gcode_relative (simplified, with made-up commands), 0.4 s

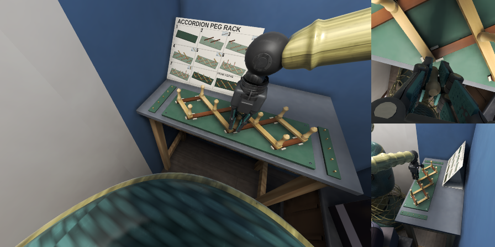R 470 23 71, 0 -1 -100, 6 -100 1, 14. Base. Camera 118 37 434, 56 30 -77, 47 -88 0

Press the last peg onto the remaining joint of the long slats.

G91 G1 X7.3 Y9.9 Z-12.8 A0.0 B0.0 C0.0 S0.0
